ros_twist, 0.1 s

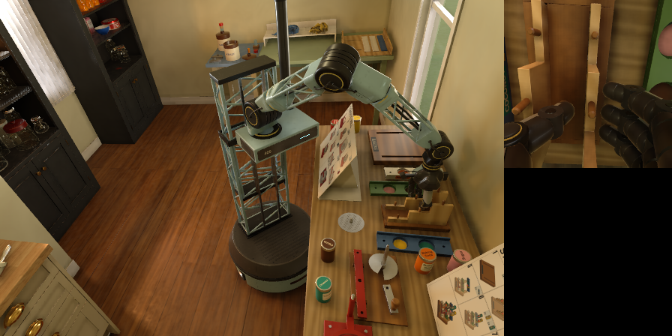R 676 358 81, 0 1 -100, -78 63 1, 32, tips 0 -29 176, 30 26 178, 0 26 178, -30 26 178. Base. Camera 1201 -566 1084, -71 29 -64, 47 87 -12

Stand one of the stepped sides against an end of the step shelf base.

twist: {linear: {x: 0.000, y: 0.000, z: 0.000}, angular: {x: 0.00, y: 0.00, z: 0.00}}
gripper: {position: 0.024}
thumb: {thumb_x: 0.000, thumb_y: 0.000, thumb_z: 0.000}
index: {index_x: 0.000, index_y: 0.000, index_z: 0.000}
middle: {middle_x: 0.000, middle_y: 0.000, middle_z: 0.000}
ring: {ring_x: 0.000, ring_y: 0.000, ring_z: 0.000}
cmd_vel: {linear: {x: 0.000, y: 0.000}, angular: {z: 0.00}}
